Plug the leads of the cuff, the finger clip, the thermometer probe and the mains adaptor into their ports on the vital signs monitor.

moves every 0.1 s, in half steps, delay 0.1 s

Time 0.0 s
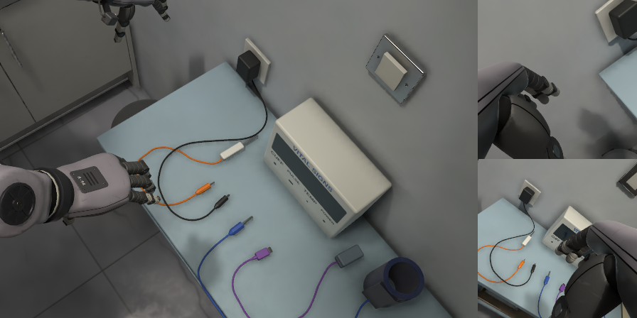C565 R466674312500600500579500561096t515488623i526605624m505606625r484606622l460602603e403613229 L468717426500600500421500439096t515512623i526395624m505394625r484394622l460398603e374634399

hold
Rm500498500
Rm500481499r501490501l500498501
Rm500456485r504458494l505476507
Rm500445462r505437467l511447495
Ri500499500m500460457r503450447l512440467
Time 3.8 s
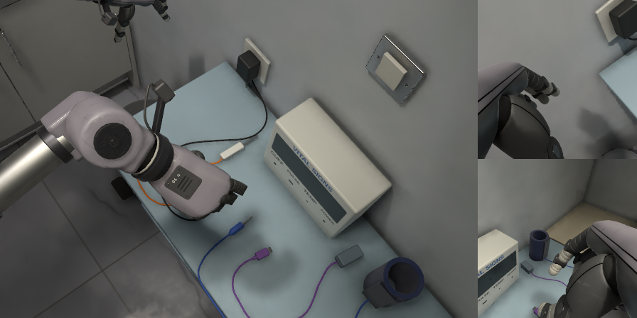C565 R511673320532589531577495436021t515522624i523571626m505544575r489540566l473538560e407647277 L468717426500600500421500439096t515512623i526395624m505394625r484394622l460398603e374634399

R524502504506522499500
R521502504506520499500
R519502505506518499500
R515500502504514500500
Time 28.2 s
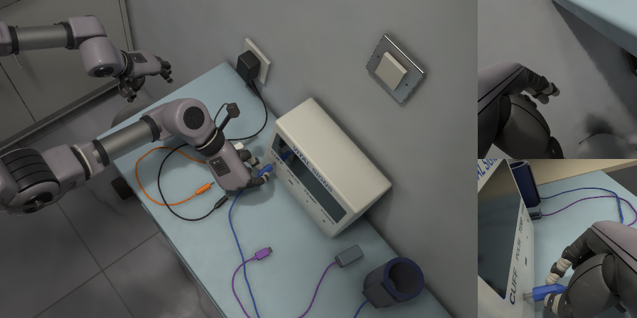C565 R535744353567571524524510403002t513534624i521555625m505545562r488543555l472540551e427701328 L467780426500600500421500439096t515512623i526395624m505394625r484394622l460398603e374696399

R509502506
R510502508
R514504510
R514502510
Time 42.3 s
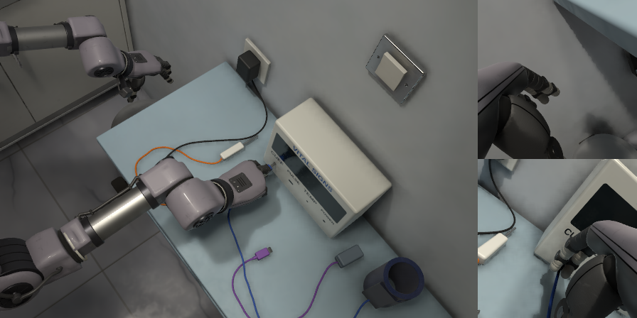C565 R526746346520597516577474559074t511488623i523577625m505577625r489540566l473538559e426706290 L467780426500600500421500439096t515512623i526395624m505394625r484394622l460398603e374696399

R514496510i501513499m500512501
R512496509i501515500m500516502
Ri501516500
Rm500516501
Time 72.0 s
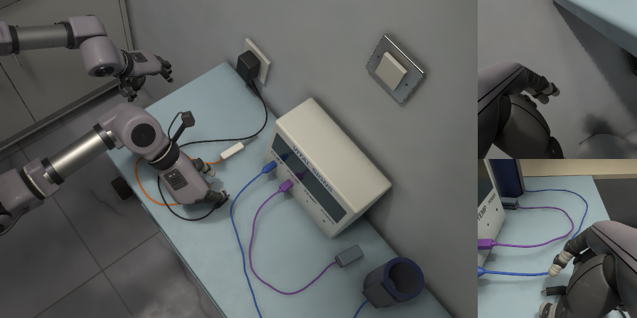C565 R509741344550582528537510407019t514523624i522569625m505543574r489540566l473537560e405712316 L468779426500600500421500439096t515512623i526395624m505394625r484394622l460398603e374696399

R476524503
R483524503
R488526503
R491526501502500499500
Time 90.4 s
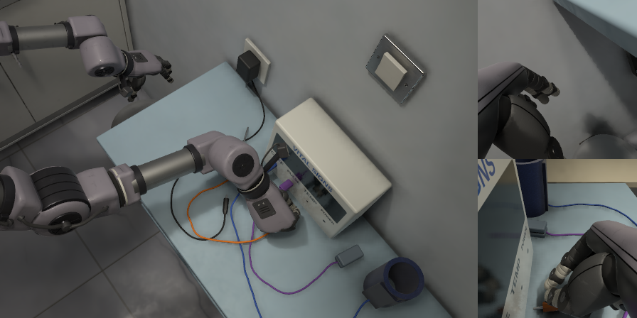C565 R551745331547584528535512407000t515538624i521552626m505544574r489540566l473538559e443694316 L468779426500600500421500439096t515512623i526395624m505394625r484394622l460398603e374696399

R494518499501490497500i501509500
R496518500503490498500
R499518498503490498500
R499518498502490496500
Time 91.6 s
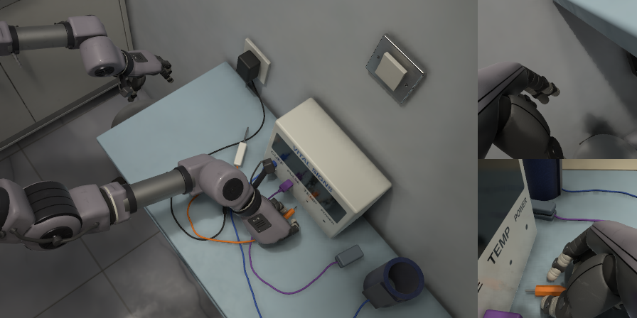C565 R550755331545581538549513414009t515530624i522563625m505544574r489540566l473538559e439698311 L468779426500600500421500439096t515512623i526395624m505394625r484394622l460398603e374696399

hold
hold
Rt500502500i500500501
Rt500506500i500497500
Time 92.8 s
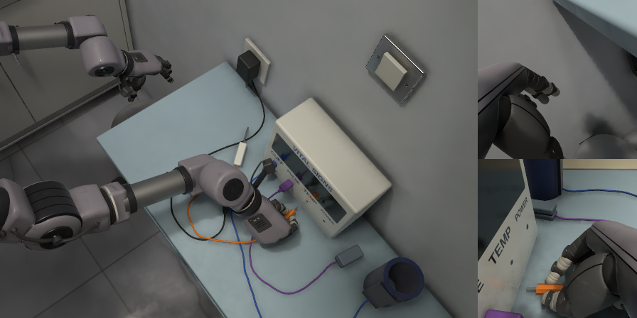C565 R550755331545581538549513414001t516535625i521557625m505544572r489540564l473538557e440698311 L468779426500600500421500439096t515512623i526395624m505394625r484394622l460398603e374696399

Rm500500497r500500497l500500498
R498504497m500500497l500500498
R498498497m500500497r500500497l500500498
R499490498498502501500
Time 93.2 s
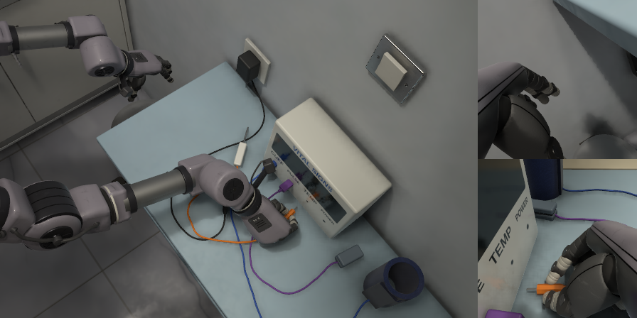C565 R550755331545581538549513414000t515535624i521557625m505544569r489540561l473538555e440698311 L468779426500600500421500439096t515512623i526395624m505394625r484394622l460398603e374696399

R500484500500504500500t502509497i500494498m500500497r500501497l500501498
R504478502500506500500t503506499i500497499m500500497
R504478500t503504499m500500498r500501499l500501499
R504478500500504500500m500500501r500500501l500500501
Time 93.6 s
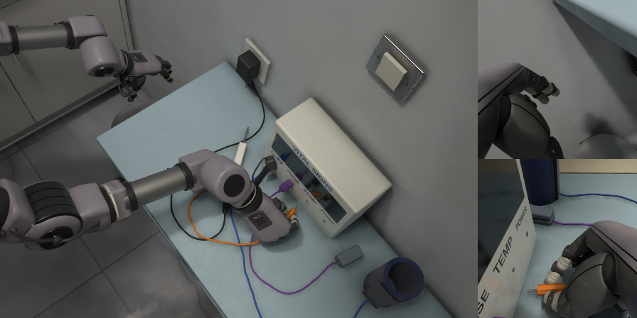C565 R550751331546581536546513412000t515536624i521558625m505544565r488541557l473539553e440698311 L468779426500600500421500439096t515512623i526395624m505394625r484394622l460398603e374696399

R502480499500506500500r500500502
R502480499500506500500t501505499m500500502
R503484501500506500500
R504486500
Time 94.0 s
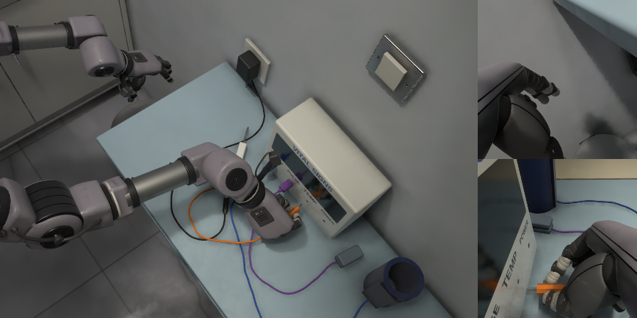C565 R551747331547581535542513410001t515535624i521558625m505544567r488541559l473539554e440697312 L468779426500600500421500439096t515512623i526395624m505394625r484394622l460398603e374696399

R506490501500504500500
R506492501500506500500
R504494502
R504496502500502500500
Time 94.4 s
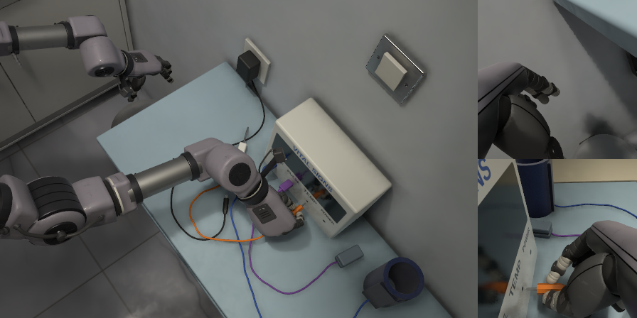C565 R552744331548581533539513409000t515535624i521558625m505544567r488541559l473539554e441696313 L468779426500600500421500439096t515512623i526395624m505394625r484394622l460398603e374696399

hold
hold
hold
R499498503498504504500
R499498506494506506500
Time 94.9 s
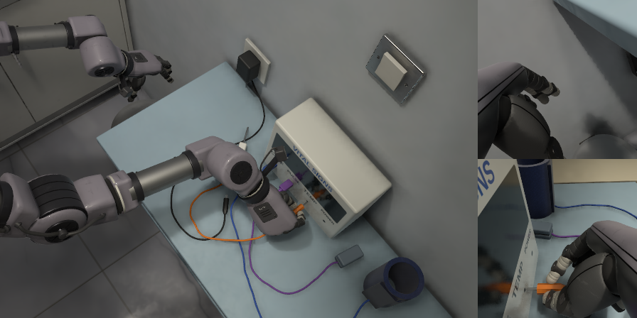C565 R552744331549581533539513409000t515535624i521558625m505544567r488541559l473539554e442696314 L468779426500600500421500439096t515512623i526395624m505394625r484394622l460398603e374696399

hold
R501500502498502501500
hold
R501500502
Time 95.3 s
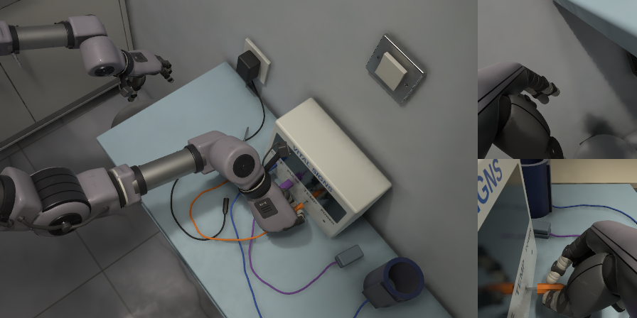C565 R552744332547583529536512407000t515536624i521558625m505544567r488541559l473539554e443694316 L468779426500600500421500439096t515512623i526395624m505394625r484394622l460398603e374696399

R502500503
R504500502
hold
R503500501
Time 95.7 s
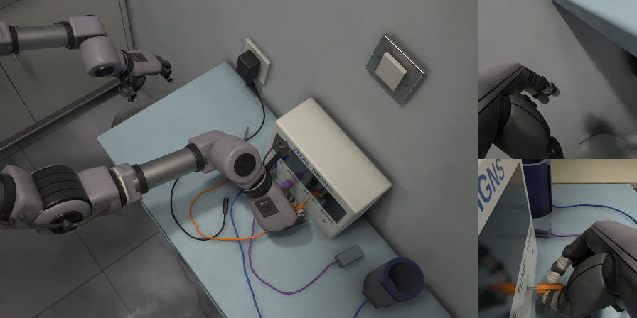C565 R553744332547583529535512407000t515536624i521558625m505544567r488541559l473539554e444693317 L468779426500600500421500439096t515512623i526395624m505394625r484394622l460398603e374696399

R501500502
hold
hold
hold
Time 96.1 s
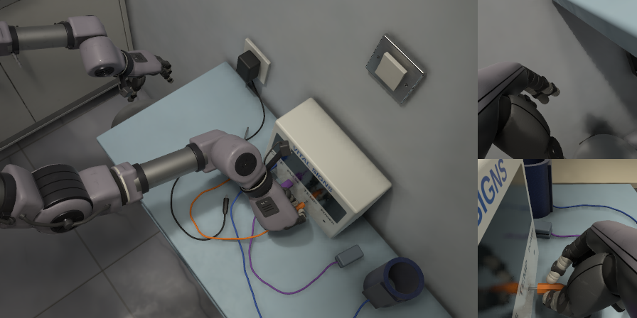C565 R553744333547583529535512407000t515536624i521558625m505544567r488541559l473539554e444693317 L468779426500600500421500439096t515512623i526395624m505394625r484394622l460398603e374696399

R503500501t502506498i500495499
R504500502
R505498504
R505498504m500500499
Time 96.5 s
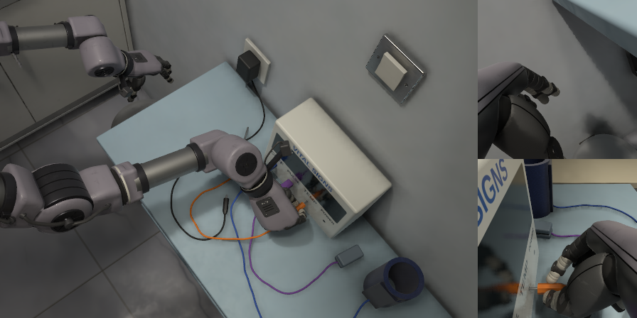C565 R553744333547583529535512407000t515536624i521559625m505544567r488541559l473539554e444693317 L468779426500600500421500439096t515512623i526395624m505394625r484394622l460398603e374696399

R505498504t502506498i499492497r500500499
R505500504t502507498i499491497m500501498r500501498l500501499
Rt502508498i499489496m500501498l500501498
R503498505t502510497i499489496m500501498r500501498
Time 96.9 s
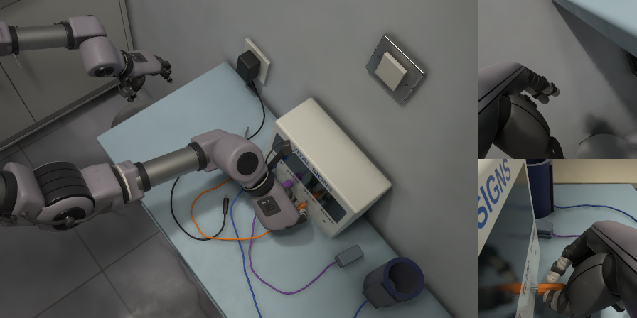C565 R554744333547583529535512407000t515537624i521558625m505544566r488542558l473539553e445692318 L467779426500600500421500439096t515512623i526395624m505394625r484394622l460398603e374696399

Rt503511496i499488495m500500498
Rt503511496i499487495l500501499
Rt504513496i499485494
Rt504520492i498478490
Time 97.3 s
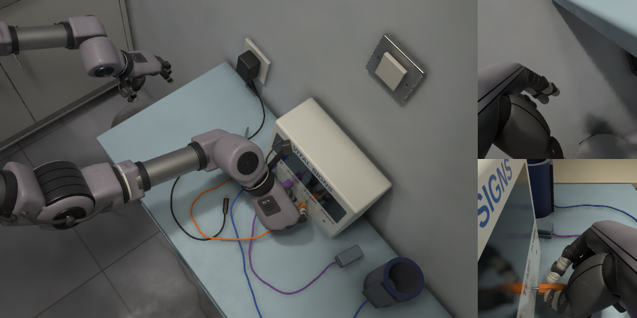C565 R554744333547583529535512407000t515538624i521558625m505545563r488543556l472540551e445692318 L467779426500600500421500439096t515512623i526395624m505394625r484394622l460398603e374696399

R505498504t505521491i498477489
R506498506500502500500t505521491
R505498509t506521491
R506498510502502499500
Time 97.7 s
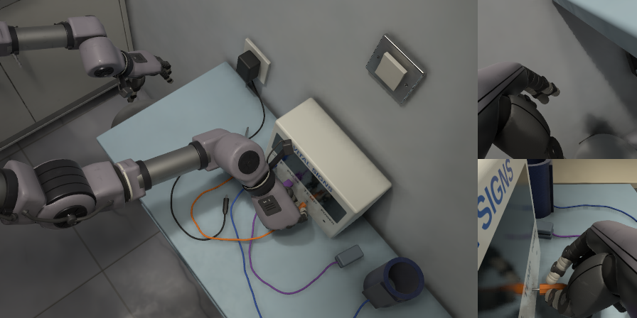C565 R554744333547584528534512407000t514539623i521557625m505545563r488543556l472541551e446691319 L467780426500600500421500439096t515512623i526395624m505394625r484394622l460398603e374696399

R507498512502502499500
R507496512
R507496512
R507498512500500500500
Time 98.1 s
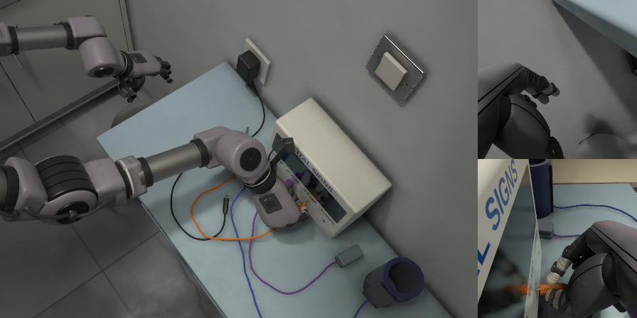C565 R555744334548583527533512406000t513539623i521557625m505545563r488543556l472541551e447690320 L467780426500600500421500439096t515512623i526395624m505394625r484394622l460398603e374696399

hold
R506498510502500499500
hold
R505498509t508518493i498479490
R503498505502496499500t508515495i499481492r500500499
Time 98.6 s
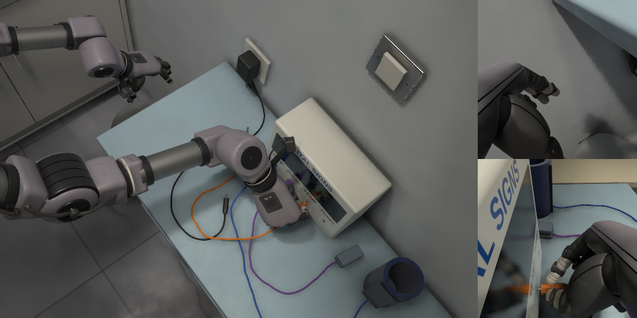C565 R555744334548584527532512406000t513539623i521557625m505545563r488543556l472541551e447689321 L467780426500600500421500439096t515512623i526395624m505394625r484394622l460398603e374696399

R502500503502494499500t508514495i499483493
R501500502t507513495i499484493
Rt506513496i499485494
Rt505512496i499486494
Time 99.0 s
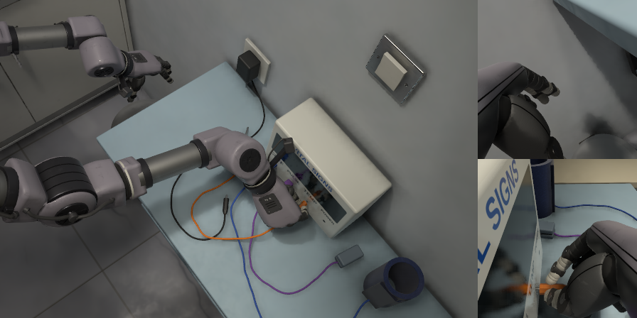C565 R555744334547583528534512407000t515538624i521557625m505545563r488543556l472541551e446691319 L467780426500600500421500439096t515512623i526395624m505394625r484394622l460398603e374696399

hold
Rt504509497i499490496
R501500502t501503499i499497499
R498500501t500499500i500501500
hold
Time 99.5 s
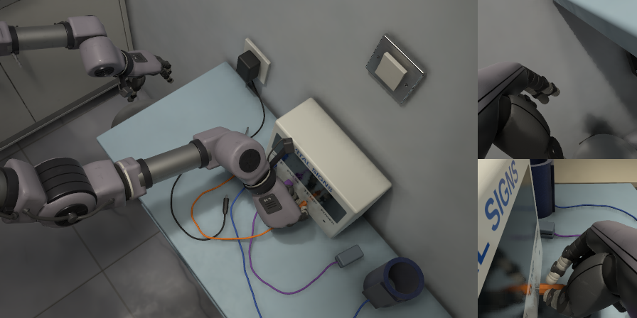C565 R555743334548583529534512407000t515537624i521558625m505545563r488543555l472541551e446691319 L468779426500600500421500439096t515512623i526395624m505394625r484394622l460398603e374696399

Rt500499500
R499504498502500499500t500499500i500500499
R497506495502500496500t500497500i500502500
R494508494501500494500t500496500i500504500
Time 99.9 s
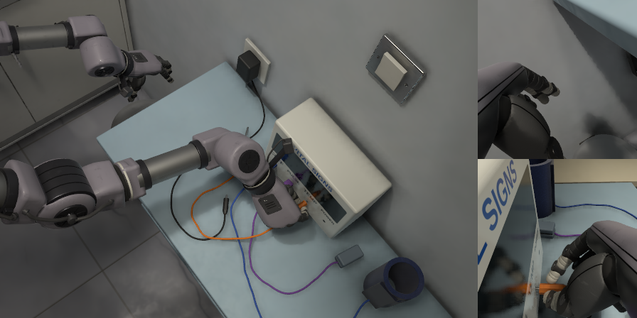C565 R555744334548583529535513407001t515536624i522559625m505545563r488543555l472541551e446691319 L468779426500600500421500439096t515512623i526395624m505394625r484394622l460398603e374696399

R495506496501500494500
Rt500498500i500501500m500500501r500500501l500500501
R500500500502500499500t500498500m500499505r500499505l500499504
R500500500m500498507r500499506l501497506
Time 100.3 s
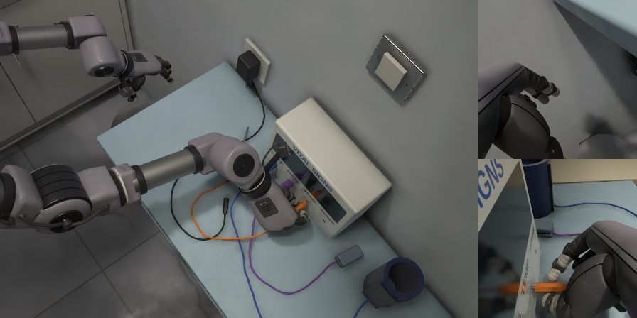C565 R554745333551581530535513407007t515532624i522562625m505545564r488543556l472540552e444694317 L468779426500600500421500439096t515512623i526395624m505394625r484394622l460398603e374696399

Rm500499507r500499505l501498506
Rt500501500m500500507r500498506l500499505
R502500499t500503500i500496500l500500503
R502500496
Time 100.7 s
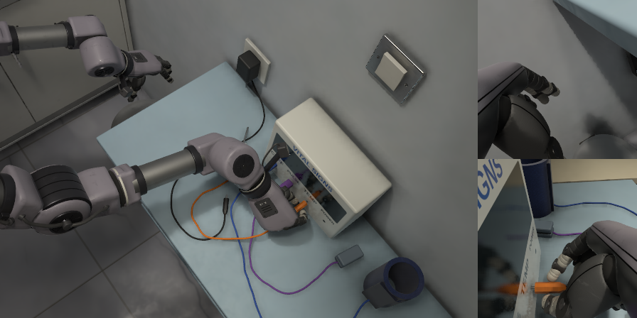C565 R554745333551581530535513407006t515532624i522562625m505543573r489540564l473538559e444694317 L468779426500600500421500439096t515512623i526395624m505394625r484394622l460398603e374696399

Rt500503500i500496500r500500501
Rt500499500i500496500
Ri500499500
Rt501513496i499488495m500500498r500500499l500500499
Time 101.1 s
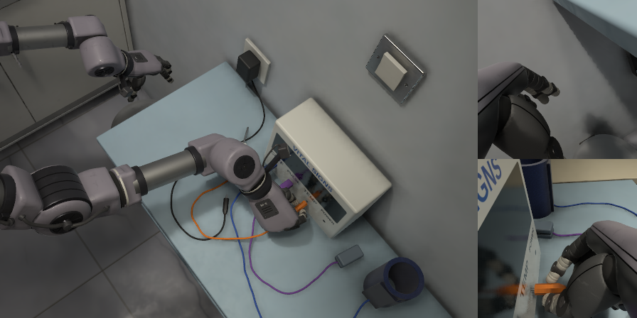C565 R554745333551581530535513407003t515532624i521558626m505543575r489540566l473538560e444694317 L468779426500600500421500439096t515512623i526395624m505394625r484394622l460398603e374696399

Rt503527489i498476487m500500497r500500497l500500497
Rt504531486i498472484m500500497
Rt505530486i498472484m500500497r500500497l500500498
Rt506531485i498470482m500500497r500500497l500500498
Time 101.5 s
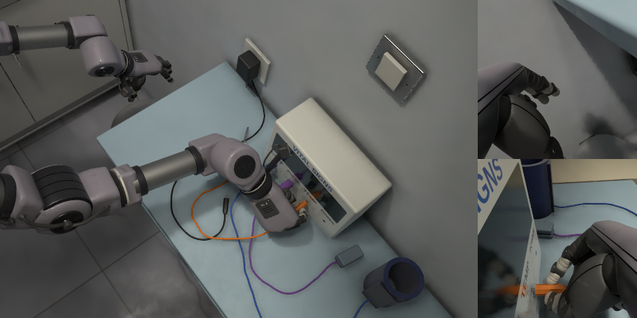C565 R554745333551581530535513407000t513536623i521555624m505543572r489540563l473538557e444694317 L468779426500600500421500439096t515512623i526395624m505394625r484394622l460398603e374696399

R498502501t507533484i498469481m500500497l500500498
R499502503500502500500m500500497r500500497l500500498
R500502504500504500500m500500497l500500498
R501502506500504500500m500500497r500501497l500501498
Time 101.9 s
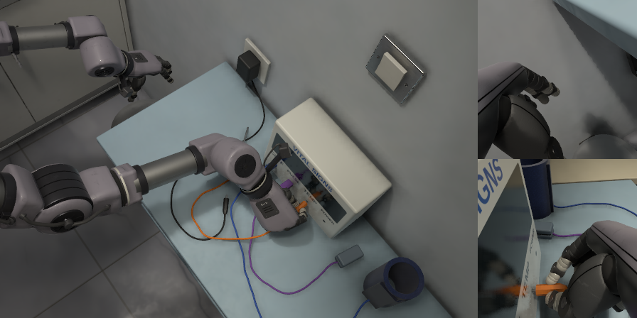C565 R554745333551581530534513407000t512536623i521555624m505544568r489540559l473538555e444693317 L468779426500600500421500439096t515512623i526395624m505394625r484394622l460398603e374696399

R502500508500504500500
R504500510500506500500t509532484m500500497l500501498
R505500511500506500500m500501498r500501499l500501498
R506500510500504500500
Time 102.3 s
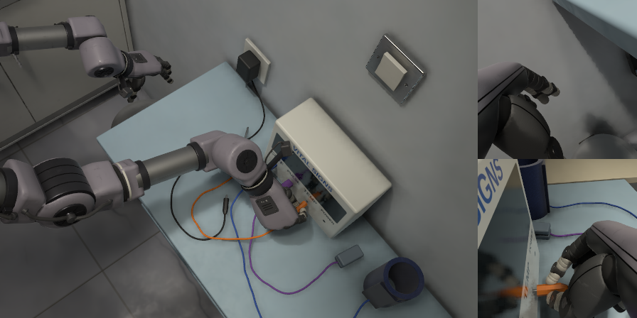C565 R554745333552581527529513405000t511537623i521555624m505544564r488541557l473539552e445691319 L467780426500600500421500439096t515512623i526395624m505394625r484394622l460398603e374696399

R509500511
R510500513502500499500i497468480m500501499r500501499l500501499
R511500514502500499500
R511500514502500499500
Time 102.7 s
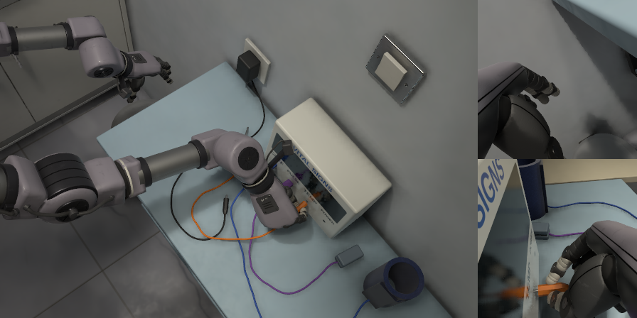C565 R555745333553581526527512405000t510537623i521555624m505545563r488542556l472540551e447690321 L467780426500600500421500439096t515512623i526395624m505394625r484394622l460398603e374696399

R512500516502500499500t512531484r500501500
hold
Rt509531485i497469481
hold
